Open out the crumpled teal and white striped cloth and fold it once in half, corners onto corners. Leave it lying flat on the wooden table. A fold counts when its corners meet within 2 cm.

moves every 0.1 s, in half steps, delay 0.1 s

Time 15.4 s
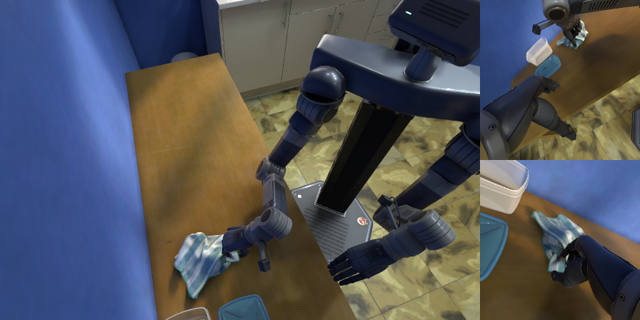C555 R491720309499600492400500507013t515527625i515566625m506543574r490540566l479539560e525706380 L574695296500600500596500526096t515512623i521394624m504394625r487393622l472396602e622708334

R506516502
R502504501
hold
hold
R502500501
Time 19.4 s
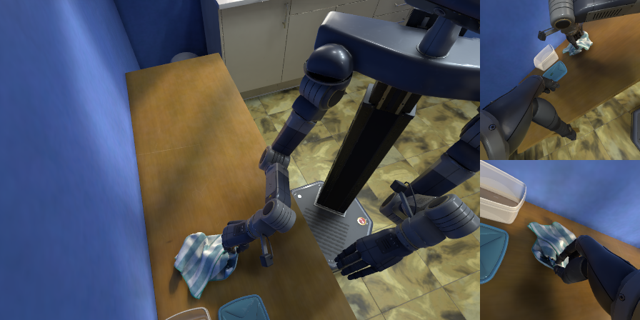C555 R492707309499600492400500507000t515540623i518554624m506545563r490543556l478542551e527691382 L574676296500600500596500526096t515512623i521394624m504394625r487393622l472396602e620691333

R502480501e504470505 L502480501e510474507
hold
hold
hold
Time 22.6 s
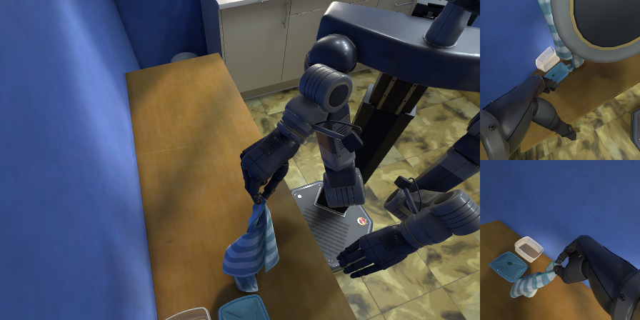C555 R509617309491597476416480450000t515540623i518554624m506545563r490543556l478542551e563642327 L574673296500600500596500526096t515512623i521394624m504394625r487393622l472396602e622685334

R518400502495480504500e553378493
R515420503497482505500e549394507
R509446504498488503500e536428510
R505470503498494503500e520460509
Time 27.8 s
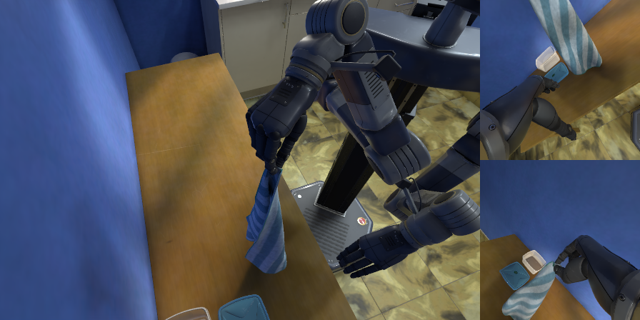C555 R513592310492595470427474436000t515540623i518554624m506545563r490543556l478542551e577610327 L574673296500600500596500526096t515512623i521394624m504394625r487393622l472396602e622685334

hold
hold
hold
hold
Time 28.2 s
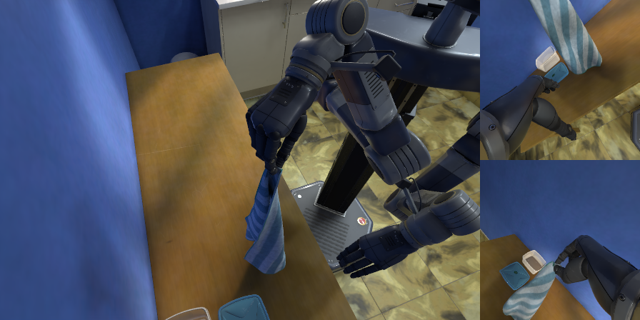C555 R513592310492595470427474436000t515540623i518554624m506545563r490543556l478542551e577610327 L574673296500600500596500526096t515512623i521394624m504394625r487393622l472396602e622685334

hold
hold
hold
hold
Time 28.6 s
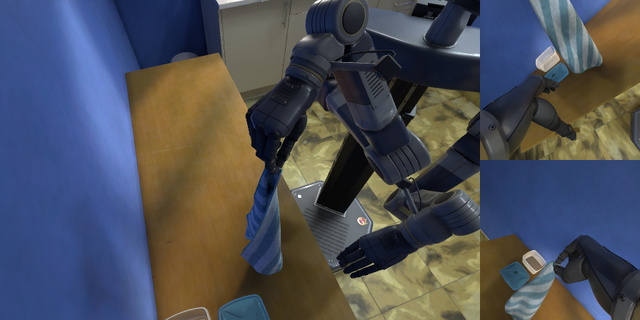C555 R513592310492595470427474436000t515540623i518554624m506545563r490543556l478542551e577610327 L574673296500600500596500526096t515512623i521394624m504394625r487393622l472396602e622685334

hold
hold
hold
hold
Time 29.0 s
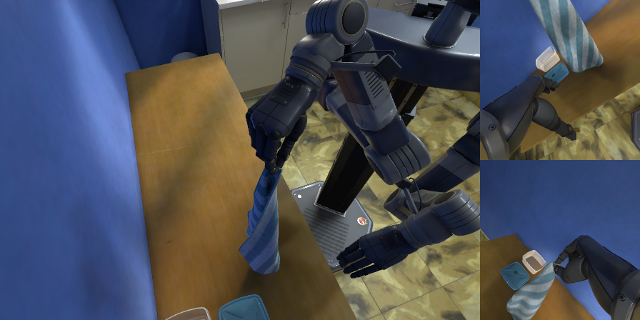C555 R513592310492595470427474436000t515540623i518554624m506545563r490543556l478542551e577610327 L574673296500600500596500526096t515512623i521394624m504394625r487393622l472396602e622685334

hold
hold
hold
hold
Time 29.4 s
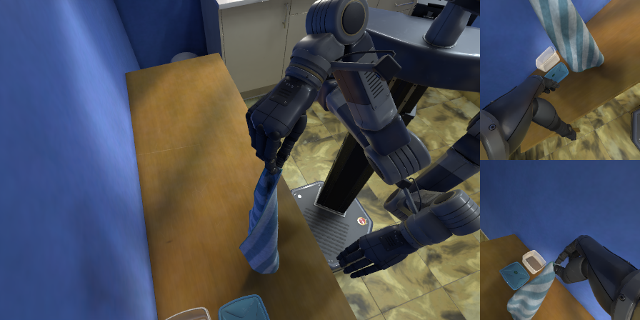C555 R513592310492595470427474436000t515540623i518554624m506545563r490543556l478542551e577610327 L574673296500600500596500526096t515512623i521394624m504394625r487393622l472396602e622685334

hold
hold
hold
hold
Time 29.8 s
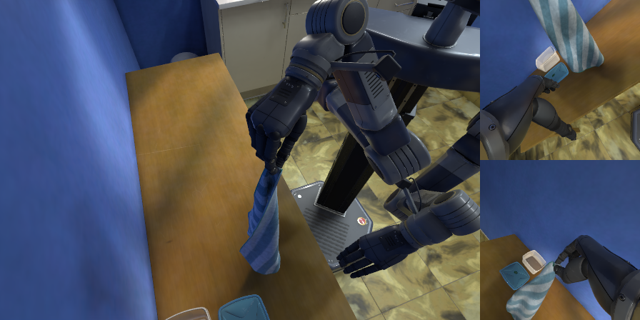C555 R513592310492595470427474436000t515540623i518554624m506545563r490543556l478542551e577610327 L574673296500600500596500526096t515512623i521394624m504394625r487393622l472396602e622685334

hold
hold
hold
hold
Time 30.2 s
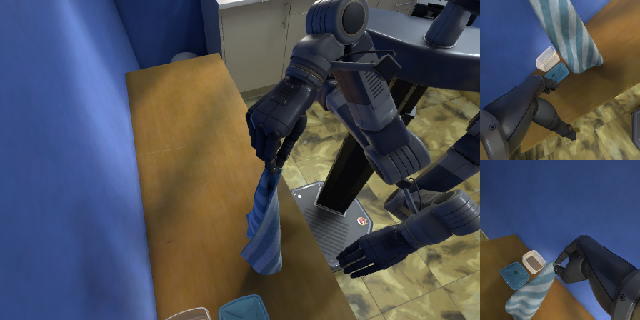C555 R513592310492595470427474436000t515540623i518554624m506545563r490543556l478542551e577610327 L574673296500600500596500526096t515512623i521394624m504394625r487393622l472396602e622685334

hold
hold
hold
hold
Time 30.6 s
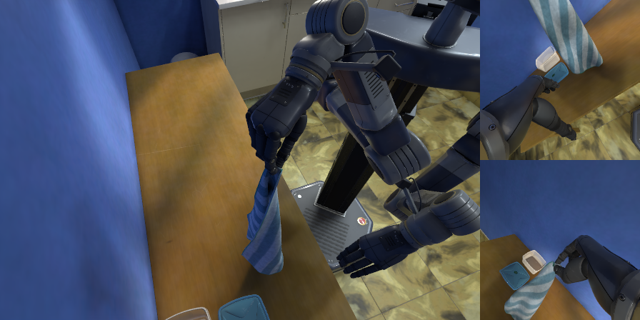C555 R513592310492595470427474436000t515540623i518554624m506545563r490543556l478542551e577610327 L574673296500600500596500526096t515512623i521394624m504394625r487393622l472396602e622685334

hold
hold
hold
hold
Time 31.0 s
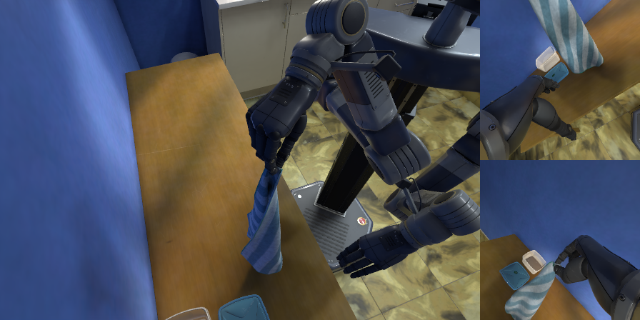C555 R513592310492595470427474436000t515540623i518554624m506545563r490543556l478542551e577610327 L574673296500600500596500526096t515512623i521394624m504394625r487393622l472396602e622685334

hold
hold
hold
hold
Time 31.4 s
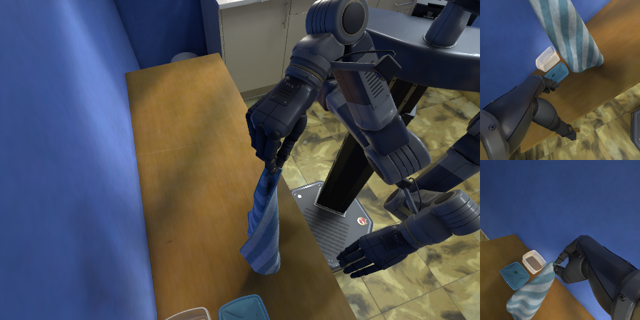C555 R513592310492595470427474436000t515540623i518554624m506545563r490543556l478542551e577610327 L574673296500600500596500526096t515512623i521394624m504394625r487393622l472396602e622685334

hold
hold
hold
hold
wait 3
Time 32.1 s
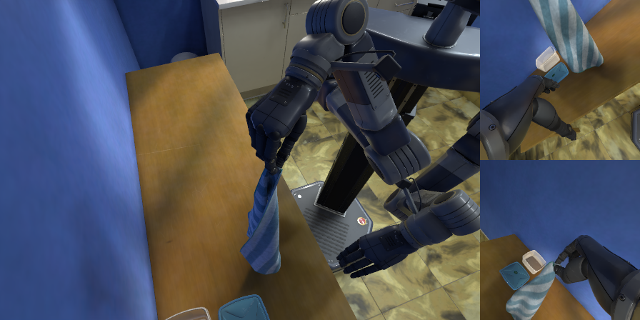C555 R513592310492595470427474436000t515540623i518554624m506545563r490543556l478542551e577610327 L574673296500600500596500526096t515512623i521394624m504394625r487393622l472396602e622685334

hold
hold
hold
hold
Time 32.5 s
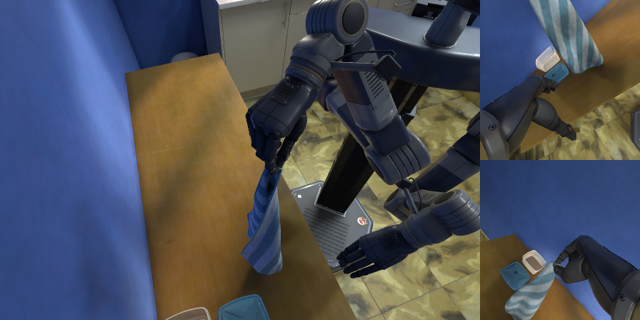C555 R513592310492595470427474436000t515540623i518554624m506545563r490543556l478542551e577610327 L574673296500600500596500526096t515512623i521394624m504394625r487393622l472396602e622685334

hold
hold
hold
hold
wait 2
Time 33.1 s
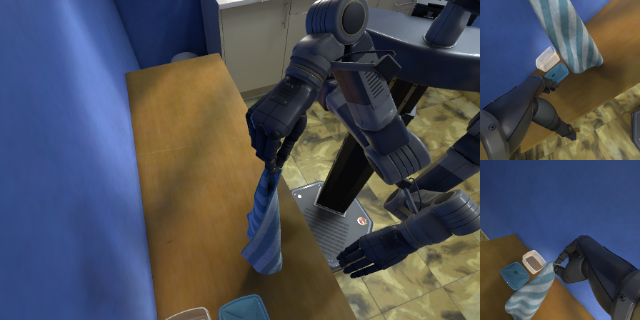C555 R513592310492595470427474436000t515540623i518554624m506545563r490543556l478542551e577610327 L574673296500600500596500526096t515512623i521394624m504394625r487393622l472396602e622685334

hold
hold
hold
hold
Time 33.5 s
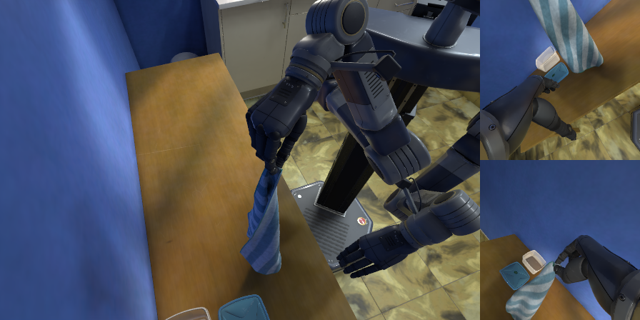C555 R513592310492595470427474436000t515540623i517554624m506545563r490543556l478542551e577610327 L574673296500600500596500526096t515512623i521394624m504394625r487393622l472396602e622685334

hold
hold
hold
hold
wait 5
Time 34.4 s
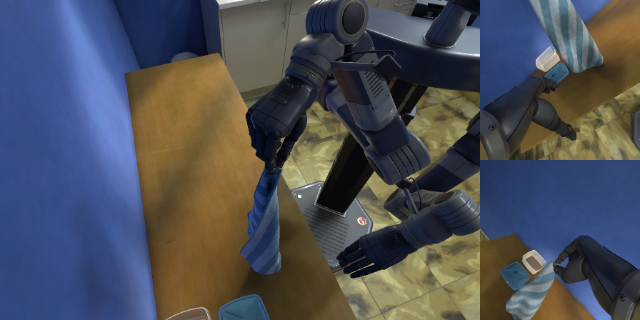C555 R513592310492595470427474436000t515540623i517554624m506545563r490543556l478542551e577610327 L574673296500600500596500526096t515512623i521394624m504394625r487393622l472396602e622685334

hold
hold
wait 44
R497498501498496503500e506498502
R492498497495492507500e511490505
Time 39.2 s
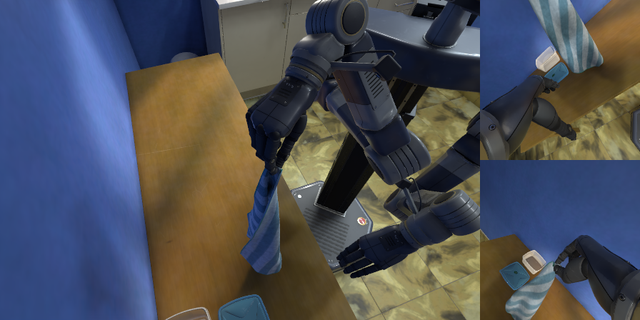C555 R513592310492595470428473436000t515540623i517554624m506545563r490543556l478542551e577610327 L574673296500600500596500526096t515512623i521394624m504394625r487393622l472396602e622685334

R487496494490486510500e517486507
R482496490487480515500e519484508
R479498488488476518500i504477488e505488503
R476498486486474520500e492494497
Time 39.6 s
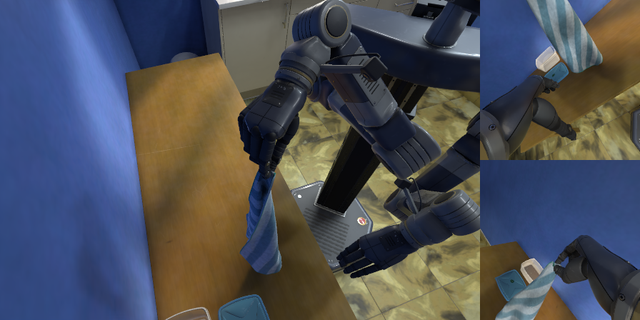C555 R509592307488592462439462430000t515541623i517554624m506545563r490543556l478542551e581607328 L574673296500600500596500526096t515512623i521394624m504394625r487393622l472396602e622685334

R474498485485474521500e483494496
R474498485485474521500e483492496
R476498486486474520500e487484498
R477498487485476519500e481482499
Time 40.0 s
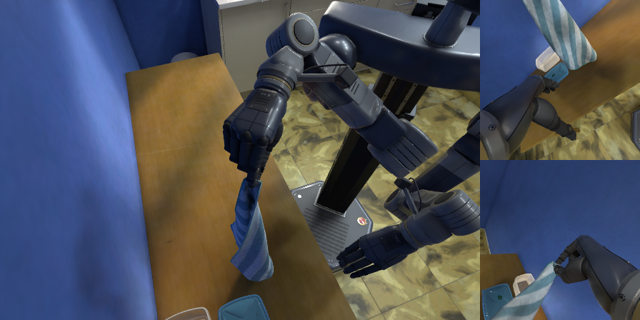C555 R503591302483585450462447424000t515541623i516554624m506545563r490543556l478542551e578605327 L574673296500600500596500526096t515512623i521394624m504394625r487393622l472396602e622685335

R480498486485478519500e478490497
R481498489488480518500e473492496
R484498491490484515500
R491498496493488510500
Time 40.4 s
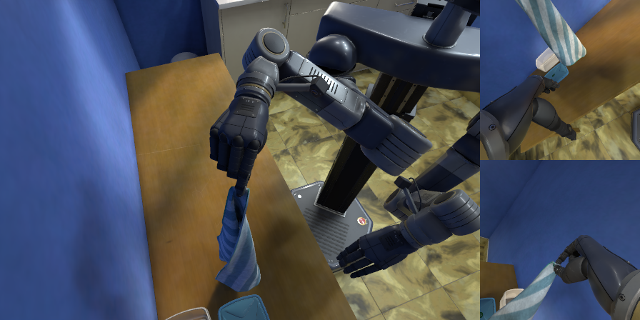C555 R498591299481576439482436426000t515541623i516554624m506545563r490543556l478542551e573602327 L574673296500600500596500526096t515512623i521394624m504394625r487393622l472396602e622685334

R498498499
R502498501
R502498501498500499500
hold
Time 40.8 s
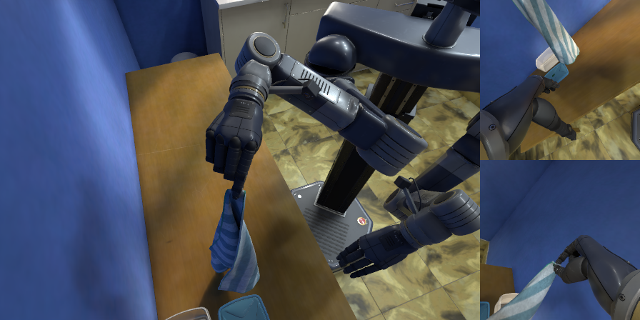C555 R497591298481575436487434426000t515541623i516554624m506545563r490543556l478542551e570601327 L574673296500600500596500526096t515512623i521394624m504394625r487393622l472396602e621685334

hold
hold
Re493512495
Re469546486
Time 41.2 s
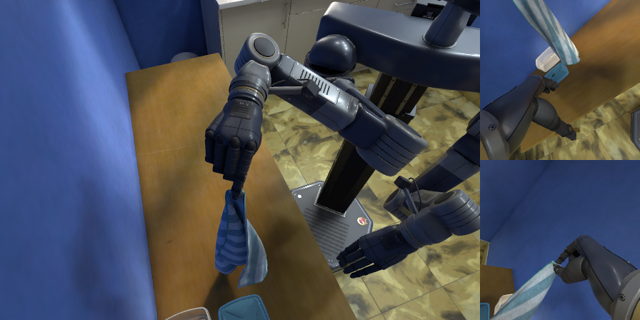C555 R497591298481574436487433427000t515541623i516554624m506545563r490543556l478542551e570601327 L574673296500600500596500526096t515512623i521394624m504394625r487393622l472396602e621685334

Re443580480
Re430590486
Re425582497
Re427574504
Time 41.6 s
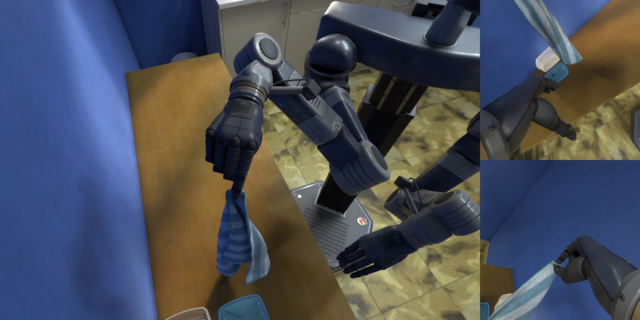C555 R497591298481575436487434426000t515541623i516554624m506545563r490543556l478542551e555620324 L574673296500600500596500526096t515512623i521394624m504394625r487393622l472396602e622685334

Re423568513
Re420564521
Re416560530
Re416554537
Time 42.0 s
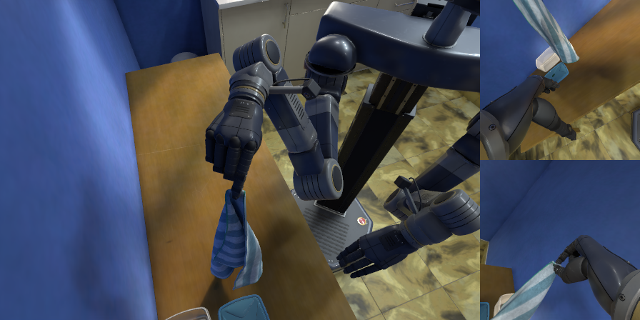C555 R497591298481575436487434426000t515541623i516554624m506545563r490543556l478542551e543631326 L574673296500600500596500526096t515512623i521394624m504394625r487393622l472396602e622685334

Re420544542
Re421538548
R503496502e423532552
Re423524559
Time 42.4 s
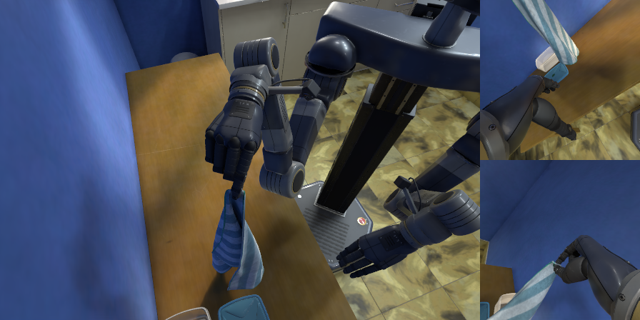C555 R497591298481575436487434426000t515541623i516554624m506545563r490543556l478542551e524641335 L574673296500600500596500526096t515512623i521394624m504394625r487393622l472396602e622685334

Re436518555
R502500501
hold
hold
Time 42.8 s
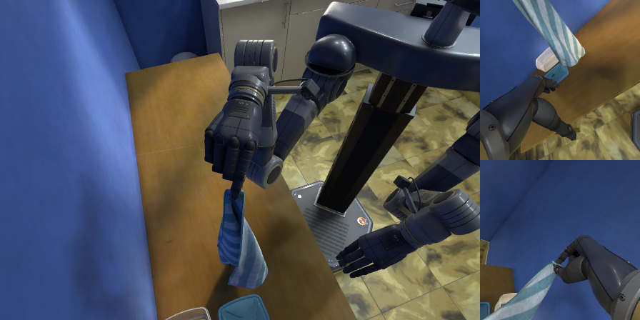C555 R497591298481575436487434426000t515541623i516554624m506545563r490543556l478542551e512645346 L573673296500600500596500526096t515512623i521394624m504394625r487393622l472396602e622685334

hold
hold
R502498504
hold
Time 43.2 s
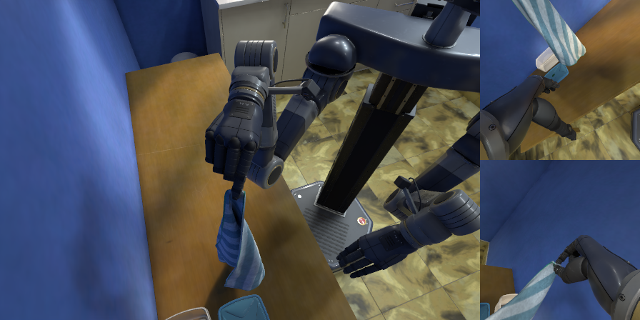C555 R497591298481574436487433427000t515541623i516554624m506545563r490543556l478542551e512645345 L574673296500600500596500526096t515512623i521394624m504394625r487393622l472396602e622685334

R505498503502498501500
R507498505502494504500
R508498510504488508500
R510498514509480511500
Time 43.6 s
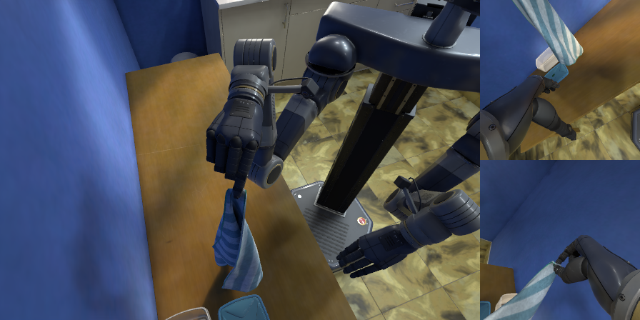C555 R498591299482575437492435425000t515541623i516554624m506545563r490543556l478542551e511644346 L574673296500600500596500526096t515512623i521394624m504394625r487393622l472396602e622685334

R511498515510476514500e474486516
R511500515510474514500e467486526
R511500515511472515500e465484530
R513498516511472515500e465482530
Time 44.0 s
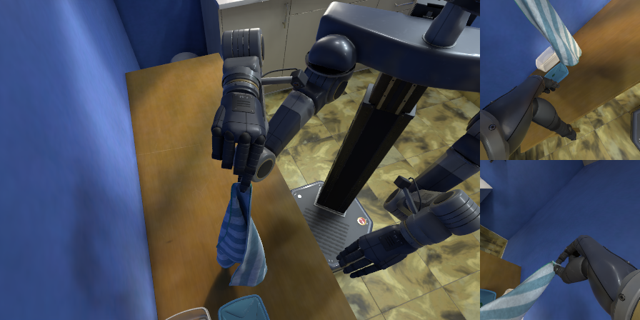C555 R499591302485578439512440421000t515541623i516554624m506545563r490543556l478542551e506642349 L574673296500600500596500526096t515512623i521394624m504394625r487393622l472396602e622685334

R515498517513474513500e468480529
R515498517514474512500e469476527
R516498519515474513500e472474527
R518498520518474512500e473466525
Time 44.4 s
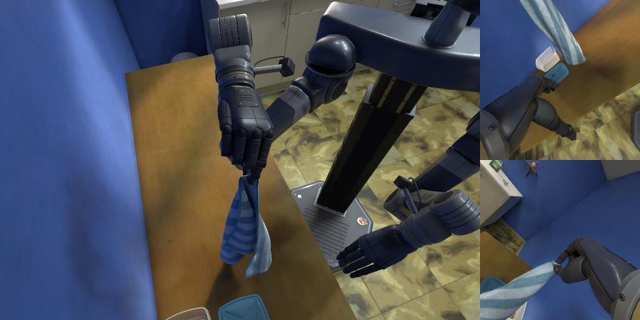C555 R502591305489583445534451420000t516541623i516554624m506545563r490543556l478542551e499637355 L574673296500600500596500526096t515512623i521394624m504394625r487393622l472396602e622685334

R519496518519474511500e475466526
R519500518519474508500e479466524
R519498518518476510500e480470525
R518498517518478510500e485466519
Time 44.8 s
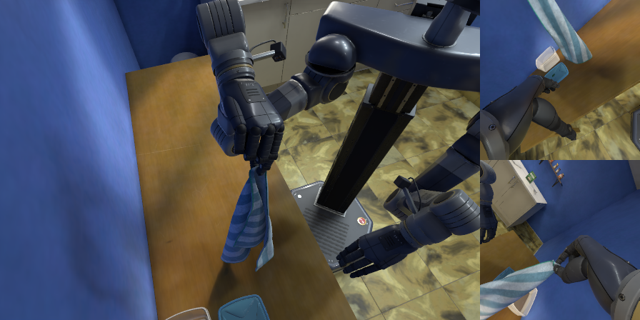C555 R506592310492589456553466422000t516540623i516554624m506545563r490543556l478542551e493629361 L574673296500600500596500526096t515512623i521394624m504394625r487393622l472396602e622685334

R514498515514482507500e489476516
R510498510509486504500e493480510
R508498506e497490505
Re499498502
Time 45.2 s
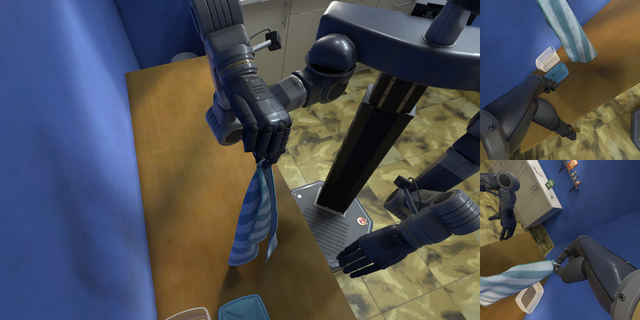C555 R508592312492593463564476427000t516540623i516554624m506545563r490543556l478542551e491623365 L574673296500600500596500526096t515512623i521394624m504394625r487393622l472396602e622685335

R504498501500500500500
hold
hold
hold
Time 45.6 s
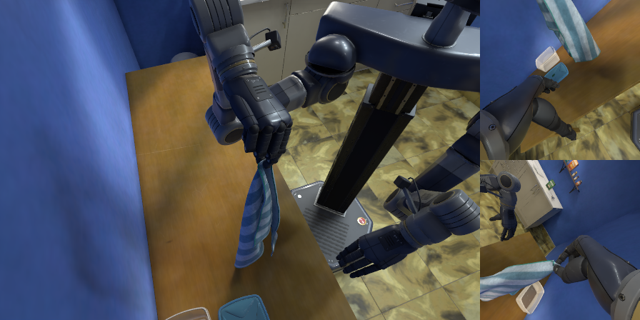C555 R508592312492593463564476427000t516540623i516554624m506545563r490543556l478542551e490623365 L574673296500600500596500526096t515512623i521394624m504394625r487393622l472396602e622685334

hold
R506498499
hold
hold
